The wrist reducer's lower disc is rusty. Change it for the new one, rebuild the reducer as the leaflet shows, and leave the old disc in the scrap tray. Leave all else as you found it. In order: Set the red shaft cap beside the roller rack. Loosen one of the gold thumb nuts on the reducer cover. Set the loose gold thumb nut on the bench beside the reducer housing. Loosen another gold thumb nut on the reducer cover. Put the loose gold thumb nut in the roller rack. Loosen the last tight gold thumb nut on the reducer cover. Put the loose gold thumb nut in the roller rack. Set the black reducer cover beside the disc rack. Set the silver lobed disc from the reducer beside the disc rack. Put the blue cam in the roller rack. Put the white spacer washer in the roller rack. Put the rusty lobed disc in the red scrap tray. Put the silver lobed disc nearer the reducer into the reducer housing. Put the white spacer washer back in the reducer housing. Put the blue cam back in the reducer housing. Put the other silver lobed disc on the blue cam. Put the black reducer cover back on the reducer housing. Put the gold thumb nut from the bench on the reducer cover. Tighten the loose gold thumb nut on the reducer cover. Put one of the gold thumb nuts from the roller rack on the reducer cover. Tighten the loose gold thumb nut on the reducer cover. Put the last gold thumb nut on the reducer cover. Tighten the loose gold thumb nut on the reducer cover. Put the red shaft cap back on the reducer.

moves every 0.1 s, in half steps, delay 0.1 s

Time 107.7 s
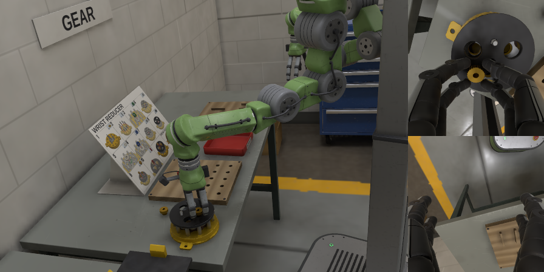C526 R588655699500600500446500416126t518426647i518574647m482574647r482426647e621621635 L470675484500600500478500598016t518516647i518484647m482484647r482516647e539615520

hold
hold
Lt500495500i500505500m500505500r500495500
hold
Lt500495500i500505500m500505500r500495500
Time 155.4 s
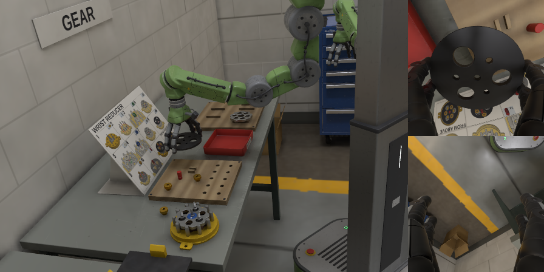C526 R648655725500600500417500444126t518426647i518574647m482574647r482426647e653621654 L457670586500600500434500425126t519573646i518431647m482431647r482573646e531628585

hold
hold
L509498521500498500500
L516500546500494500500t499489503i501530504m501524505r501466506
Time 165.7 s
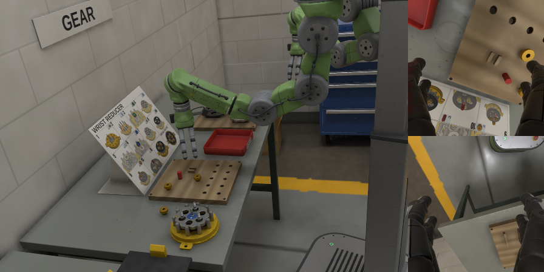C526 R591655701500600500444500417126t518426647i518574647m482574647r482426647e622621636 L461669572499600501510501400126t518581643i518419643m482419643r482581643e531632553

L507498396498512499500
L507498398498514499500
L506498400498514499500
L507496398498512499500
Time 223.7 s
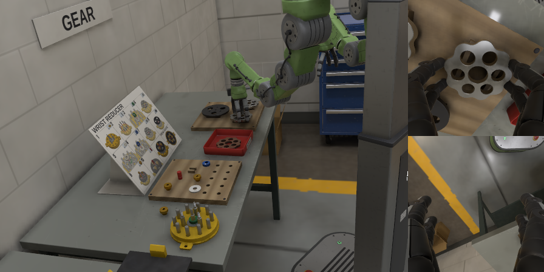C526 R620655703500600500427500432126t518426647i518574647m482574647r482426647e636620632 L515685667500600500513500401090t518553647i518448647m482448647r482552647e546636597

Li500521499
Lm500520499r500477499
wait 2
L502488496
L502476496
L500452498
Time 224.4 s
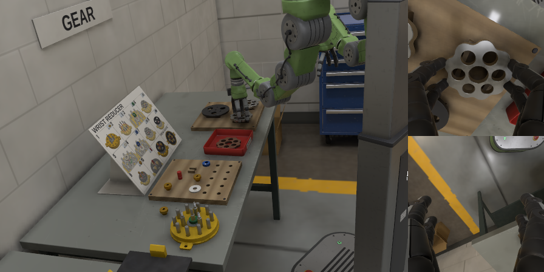C526 R620655703500600500427500432126t518426647i518574647m482574647r482426647e636620632 L516683666500600500513500401087t519552647i518449647m482449647r482552647e546636597

L500436498
L500432498
L500442498
L500464500
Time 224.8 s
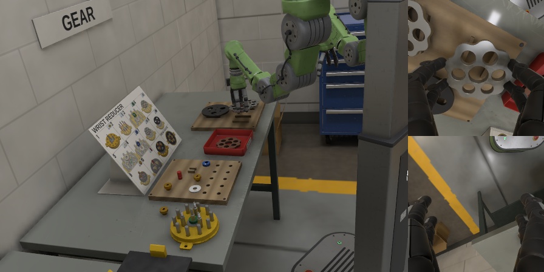C526 R620655703500600500427500432126t518426647i518574647m482574647r482426647e636620632 L516671666500600501513501401087t519552647i518449647m482449647r482552647e546632598

hold
hold
hold
B500500505
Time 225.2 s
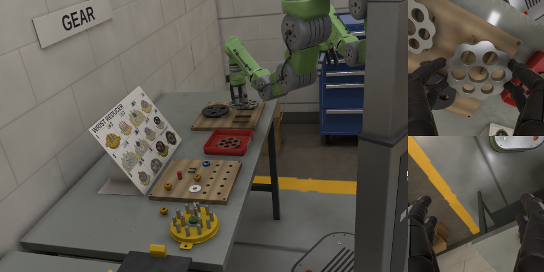C526 R620655703500600500427500432126t518426647i518574647m482574647r482426647e636620632 L516669667500600500513500401087t519552647i518449647m482449647r482552647e545631599

B500500518
B499500536
B499501550
L499496494500500500500 B499501557
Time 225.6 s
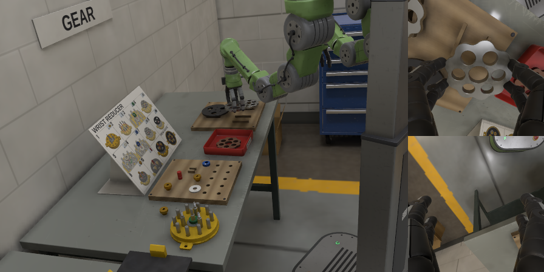C526 R610655703500600500432500426126t518426647i518574647m482574647r482426647e632620633 L509669659500600500520500402087t519552647i518449647m482449647r482552647e544631595

B499501554
B499500543
B500500527
hold
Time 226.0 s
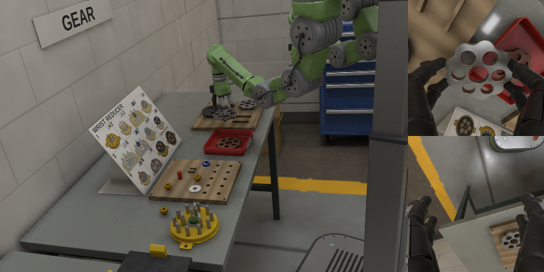C526 R589655699500600500444500417126t518426647i518574647m482574647r482426647e621620634 L496669640500600500535500406087t519552647i518449647m482449647r482552647e541631581

hold
hold
hold
hold
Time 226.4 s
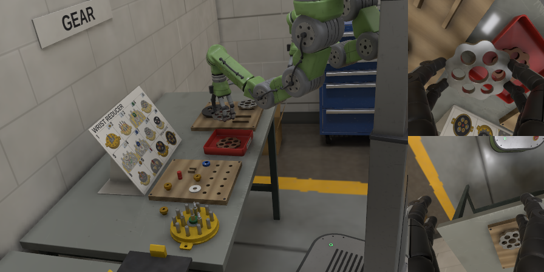C526 R590655700500600500444500417126t518426647i518574647m482574647r482426647e621620634 L497669640500600500535500406087t519552647i518449647m482449647r482552647e541631581

L493496463500504500500
L486496428500508500500
L484496407500510500500
L480496397500512500500
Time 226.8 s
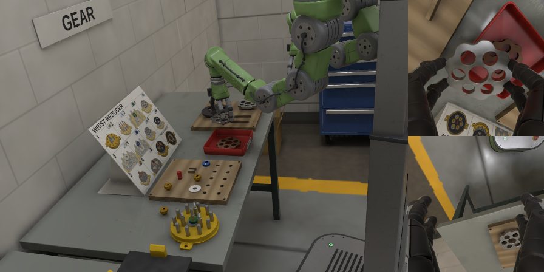C526 R590655700500600500444500417126t518426647i518574647m482574647r482426647e621620634 L494669630500600500531500405087t519552647i518449647m482449647r482552647e542632577

L479498393500514500500
L479498393498512499500
L479498395498512499500
L479498395498512499500
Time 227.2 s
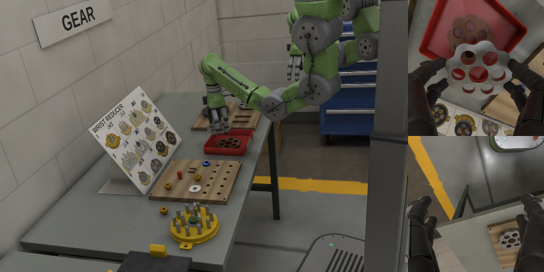C526 R590655699500600500444500417126t518426647i518574647m482574647r482426647e621620635 L489669605500600501521501402087t519552647i518449647m482449647r482552647e546634560

L481498393498512499500
L479498395498512499500
L472496397498512499500
L467498398498514499500
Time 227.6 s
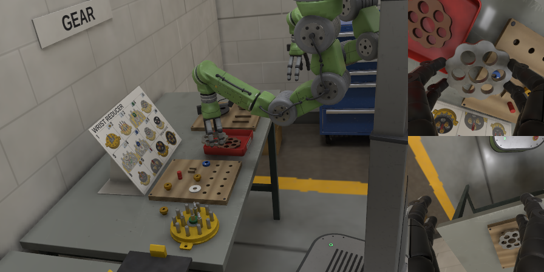C526 R590655699500600500444500417126t518426647i518574647m482574647r482426647e621620635 L484669585500600501513501401087t519552647i518449647m482449647r482552647e549634552

L465498398498514499500
L468496396498512499500
L473498393498512501500
L482498391498512501500
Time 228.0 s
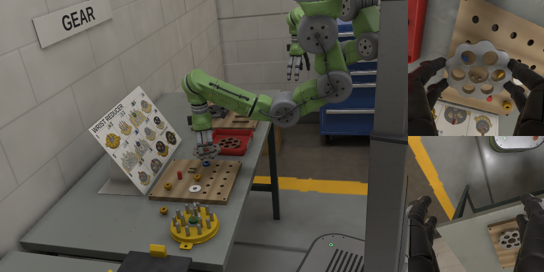C526 R589655699500600500444500417126t518426647i518574647m482574647r482426647e621620635 L476669559501600501502501400087t519552647i518449647m482449647r482552647e547632545

L488496391498512501500
L492496392499512502500
L496496393500512500500
L493496395498512499500
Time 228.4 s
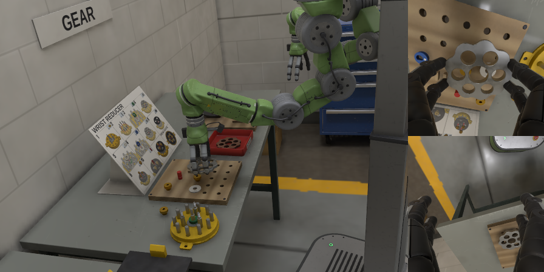C526 R590655699500600500444500417126t518426647i518574647m482574647r482426647e621620635 L474670538500600501493501400087t519552647i518449647m482449647r482552647e547631540

L486496397498512501500
L482496398498512501500
L481496395498514501500
L481496395498512501500
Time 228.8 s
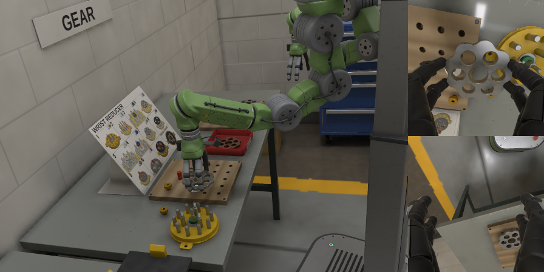C526 R590655699500600500444500417126t518426647i518574647m482574647r482426647e621620635 L470670512500600501482501402087t519552647i518449647m482449647r482552647e541628531

L482500398498512501500
L483504402498512501500
L488510428498508501500
L492516459498504501500
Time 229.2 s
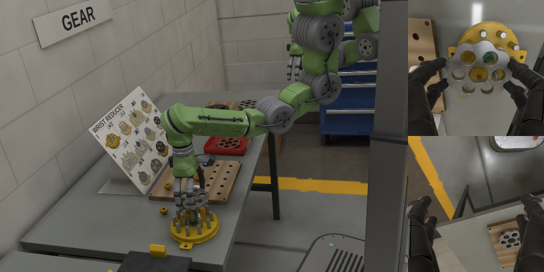C526 R589655699500600500444500417126t518426647i518574647m482574647r482426647e621620635 L466671494501600501474501403087t519552647i518449647m482449647r482552647e535626524

L498510483
hold
L501494502499500502500
hold
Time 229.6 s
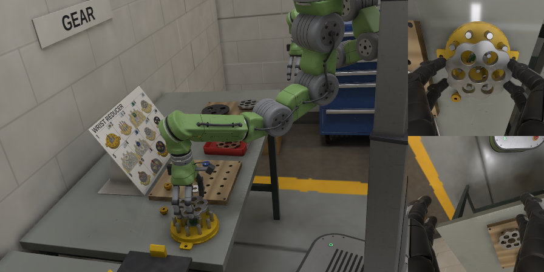C526 R589655699500600500444500417126t518426647i518574647m482574647r482426647e621620635 L465674490500600500473500404087t519552647i518449647m482449647r482552647e534626522

L502496501
L504508501
L503520503
L503520505
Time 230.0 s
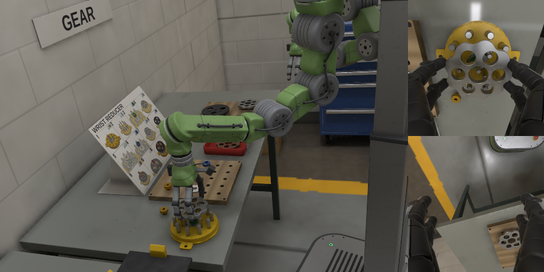C526 R589655699500600500444500417126t518426647i518574647m482574647r482426647e621620635 L465677490500600500473500404087t519552647i518449647m482449647r482552647e534628522

L501512504499498502500
L503506503
L504498501
hold
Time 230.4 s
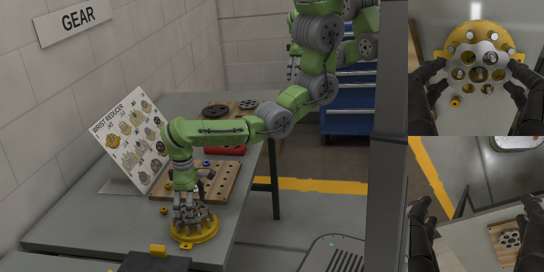C526 R589655699500600500444500417126t518426647i518574647m482574647r482426647e621620635 L465679491500600500474500403087t519552647i518449647m482449647r482552647e534629522

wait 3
L503494503
L505494503
hold
hold
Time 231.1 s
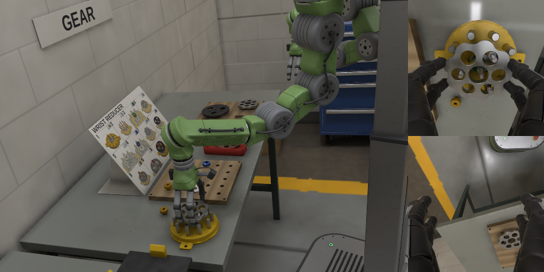C526 R589655699500600500444500417126t518426647i518574647m482574647r482426647e621620635 L465679491500600500474500403087t519552647i518449647m482449647r482552647e535629522

hold
L502496501
L502498499501502498500
hold
L502500501
L504504501
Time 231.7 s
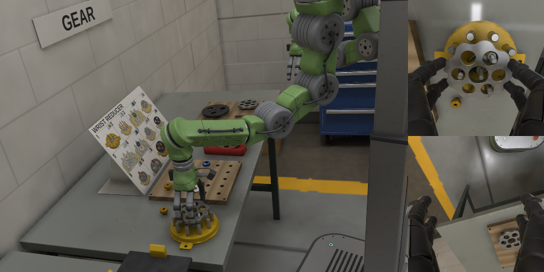C526 R589655699500600500444500417126t518426647i518574647m482574647r482426647e621620635 L465679491501600501473501404087t519552647i518449647m482449647r482552647e534629522

L504504501
L504506501
L502506501
L502504501
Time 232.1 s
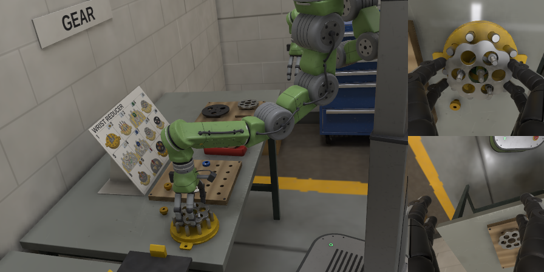C526 R589655699500600500444500417126t518426647i518574647m482574647r482426647e621620635 L465681491501600501473501404087t519552647i518449647m482449647r482552647e534630522

L504504501
L504506501
L504506501
L502504501i501520499m501520499r501478499
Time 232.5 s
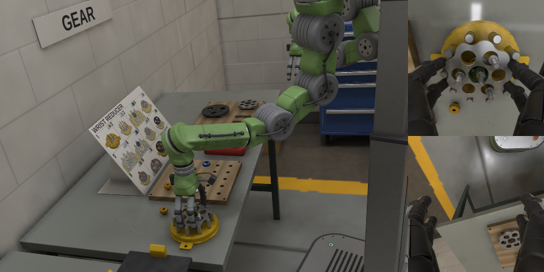C526 R589655699500600500444500417126t518426647i518574647m482574647r482426647e621620635 L465683491501600501473501404087t519552647i518449647m482449647r482552647e535631522

L502504501i501520499m501520499r501478499
L504506501i501520499m501520499r501477499
L504506501i501520499m501520499r501477499
L502506501i501520499m501520499r501477499
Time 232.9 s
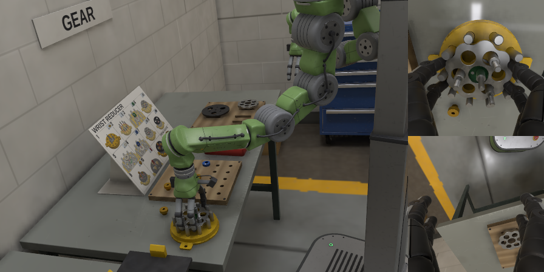C526 R589655699500600500444500417126t518426647i518574647m482574647r482426647e621620635 L465686491501600501473501404087t519552647i518449647m482449647r482552647e535632522

L502504501i501520499m501520499r501478499
L504502501i501520499m501520499r501477499
Li501520499m501520499r501477499
Li501520499m501519499r501478499
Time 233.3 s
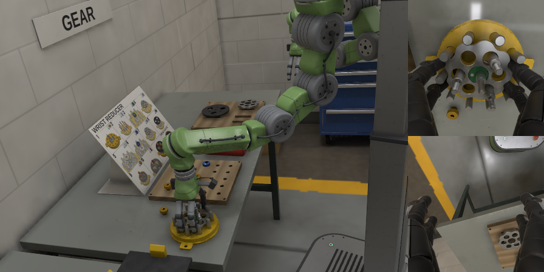C526 R590655699500600500444500417126t518426647i518574647m482574647r482426647e621620635 L465687491500600500473500404087t519553647i518449647m482449647r482552647e535632522

L502496501i501520499m501519499r501478499
Li501520499m501519499r501478499
Li501520499m501519499r501477499
Li501520499m501519499r501477499
Li501520499m501519499r501478499
Li501520499m501519499r501478499
L504498501t499495500i501510500m501510500r501489500
Lt500499500i500500501m500500501r500499500
Lt500501500i500499500m500499500r500501500
Lt500501500i500498500m500498500r500501500
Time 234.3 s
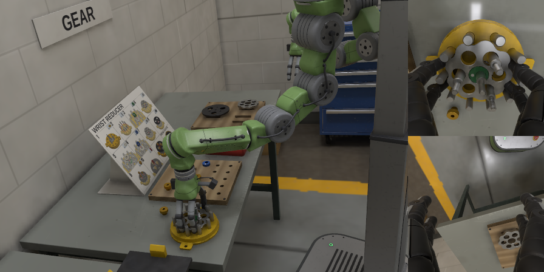C526 R590655699500600500444500417126t518426647i518574647m482574647r482426647e621620635 L465687491501600500473500404091t519554647i518448647m482448647r482554646e535632522

Lt500502500i500498500m500498500r500502500
Lt500503500i500498500m500498500r500502500
Lt500507500i500493500m500494500r500507500
Lt500505500
Lm500495499r500503500
hold
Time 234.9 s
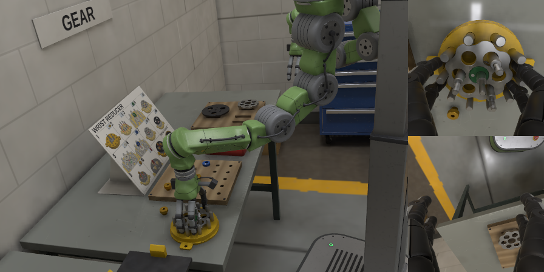C526 R590655699500600500444500417126t518426647i518574647m482574647r482426647e621620635 L465687491501600500473501404104t519561647i518441647m482442647r482561646e535632522

hold
hold
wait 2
L502474501t500493499i500504499m500506500r500494500
L502450501t500488499i500510499m500512500r500488500
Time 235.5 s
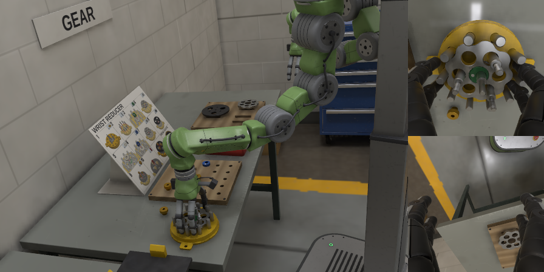C526 R589655699500600500444500417126t518426647i518574647m482574647r482426647e621620635 L465685491500600501473501404102t519559647i518441647m482441646r482559646e535631522

L502442501t500488500i500511500m500513500r500488500
L501446502500502500500t500492500i500512499m500513497r500488498
L502456509499512496500i500513494m500513492r500488493
L501466521496526491500t500497500i500512490m500513486r500487488
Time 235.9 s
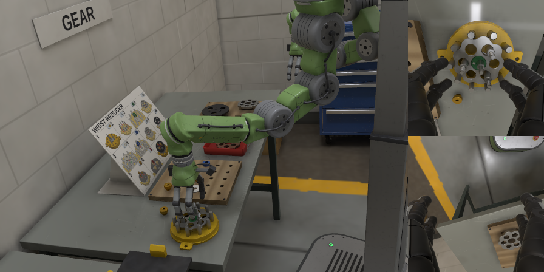C526 R590655699500600500444500417126t518426647i518574647m482574647r482426647e621620635 L465673492501600500470500405075t519547646i518456645m482458643r482543644e534626522

L497474541493546486500t500495497i500513485m500512487r500487486
L497482559490566483500t500492493i500510489m500504493r500495492
L499490574484582481500t500491490i500504494m500504497r500496495
L501494581480590480500t500488487i500502498r500498498
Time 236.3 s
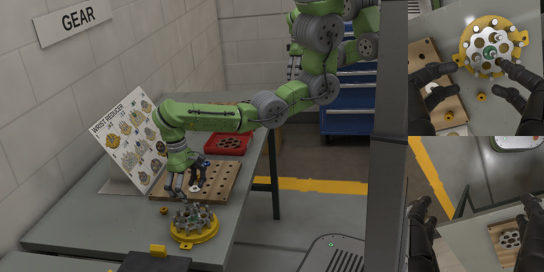C526 R589655699500600500444500417126t518426647i518574647m482574647r482426647e621620635 L465670501510599491436500424055t519540642i518469631m482468632r482532632e532622527

L500498583477592484500t500491495i500501499m500503498r500497498
L501500581474592489500t500497501i500507497m500508497r500492497
L502506579472592495500t500503501i500501500m500500499r500499500
L503514575474586497500t500500496i500499501m500498501r500501501
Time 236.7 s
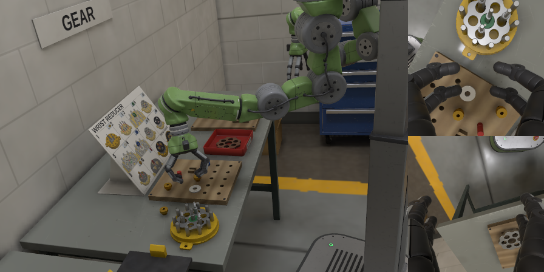C526 R590655699500600500444500417126t518426647i518574647m482574647r482426647e621620635 L464670519505594466401500485043t519531636i518473629m482474629r482527629e536621538

L503534557479564501500t500498495
L503546534489540503500t500498499i500503499m500503499r500497499
L502534515496518501500t500501500i500499500m500499500r500501500
Lt500499499i500503499m500504499r500497499
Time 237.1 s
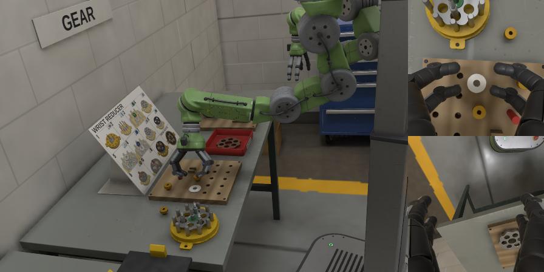C526 R590655699500600500444500417126t518426647i518574647m482574647r482426647e621620635 L464677530488588455404501528042t519531632i518473630m482473630r482527630e547628544

Li500498501m500498501r500502501
hold
hold
hold
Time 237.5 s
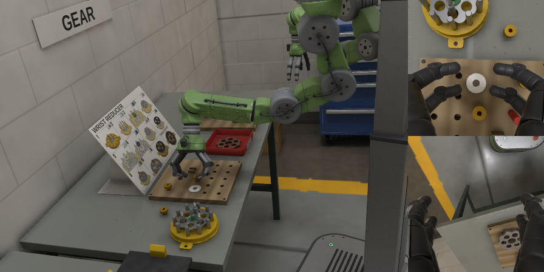C526 R590655699500600500444500417126t518426647i518574647m482574647r482426647e621620635 L464677530488588455404501528043t519530631i518471631m482471631r482529631e547628544

L501500498
hold
hold
hold
L502516499
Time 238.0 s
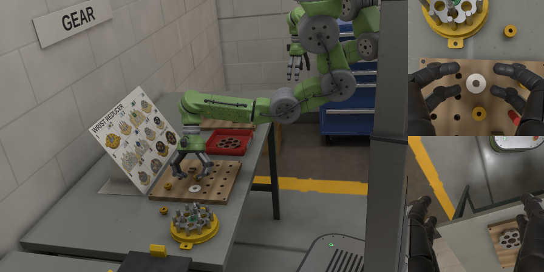C526 R590655699500600500444500417126t518426647i518574647m482574647r482426647e621620635 L464678530488588455404501528043t519530631i518471631m482471631r482529631e547628544

L501536498501500502500
L501544498
L502544499
L502534499
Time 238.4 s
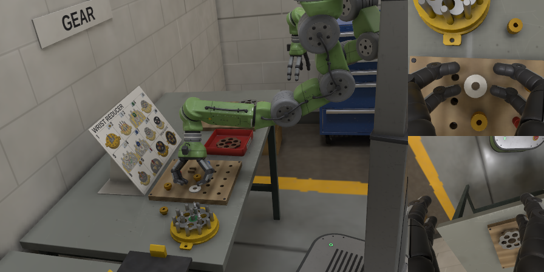C526 R590655699500600500444500417126t518426647i518574647m482574647r482426647e621620635 L464687529487589455404500527043t519530631i518471631m482471631r482529631e548632544

L502520499
L502508501
L502502501
Lr500501500
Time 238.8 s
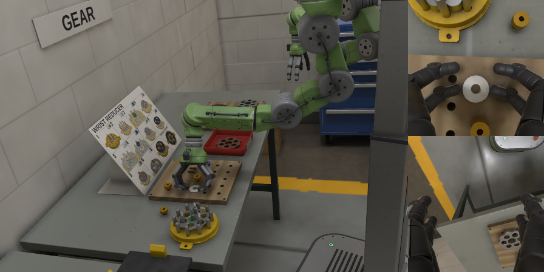C526 R590655699500600500444500417126t518426647i518574647m482574647r482426647e621620635 L464689529487588455404499527043t519530631i518471631m482471630r482529630e548632544

hold
Lt500496500i500503500m500502500r500497500
Lt500494500i500505500m500508500r500492500
L502500499i500505500m500510500r500490500
L502498499i500505500m500505500r500495500
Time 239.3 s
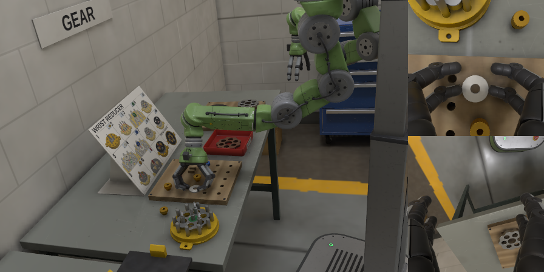C526 R590655699500600500444500417126t518426647i518574647m482574647r482426647e621620635 L464689529487589455404500528036t519525631i518474631m482473630r482526630e548632544

L502498499498500499500t500498500i500505500m500499500r500501500
Li500505500
Lt500498500
Lt500497500m500499500
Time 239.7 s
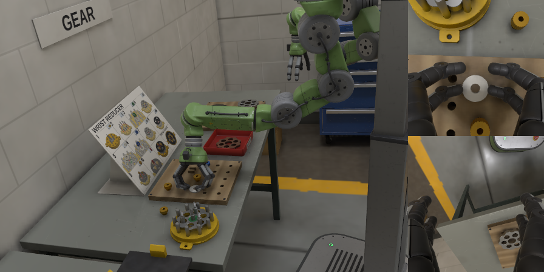C526 R590655699500600500444500417126t518426647i518574647m482574647r482426647e621620635 L464689529487588455404500528027t519523631i518480631m482473631r482526631e548632544

Lt500497500
Lt500501499i500502499m500503499r500497499
Lt500500499i500505498m500506498r500493498
Lt500500499m500506498r500494498
Lt500498499i500505498m500506498r500494498
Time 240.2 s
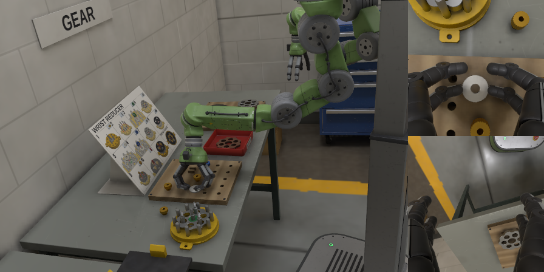C526 R590655699500600500444500417126t518426647i518574647m482574647r482426647e621620635 L464689529487588455404500528023t519521630i518482630m482474630r482525630e548632544

Lm500507498r500493498
Lt500498500i500503499m500508498
Lt500498499i500503499m500509497r500492497
Li500503499r500491497
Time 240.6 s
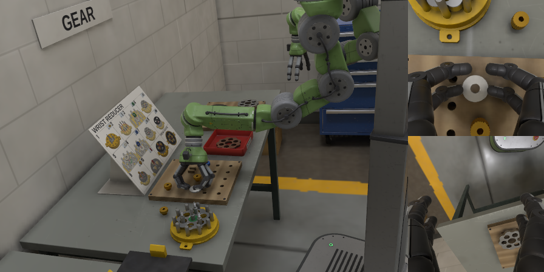C526 R590655699500600500444500417126t518426647i518574647m482574647r482426647e621620635 L464689529487588455404500528015t519519629i518488628m482474630r482525631e548632544

Lt500498499i500503498m500510496r500490496
L502490499m500511496r500489496
L502470499i500502499
L501444498t500499500
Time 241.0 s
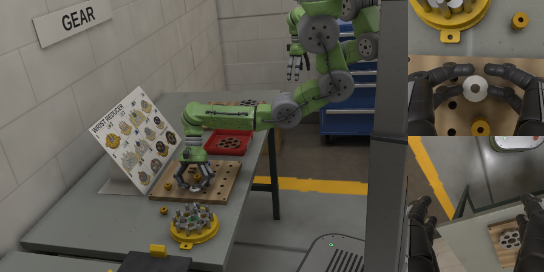C526 R590655699500600500444500417126t518426647i518574647m482574647r482426647e621620635 L464687529487588455404500527011t519517628i518490626m482474630r482525631e548632544

L501420498r500488495
L502420476
Re500502500 L502444440e500472485
L503470414
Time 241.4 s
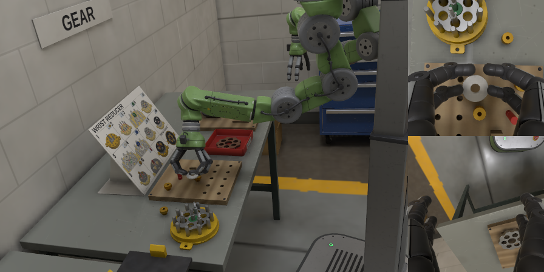C526 R590655699500600500444500417126t518426647i518574647m482574647r482426647e621620635 L464672526486588455404500528009t519516628i518491626m482474631r482525631e548627544

L501486403
L501498403
L501498403
L501500403
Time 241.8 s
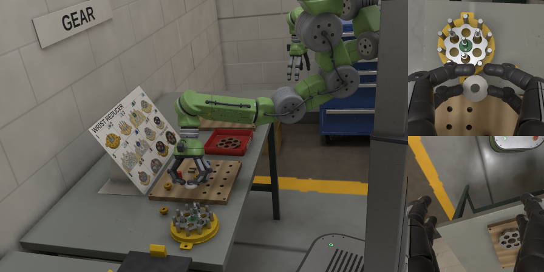C526 R590655699500600500444500417126t518426647i518574647m482574647r482426647e621620635 L464670505487589455404500528009t519516628i518491626m482474631r482525631e548625539

L501504403
L503510420
L503516449499498502500
L502516476
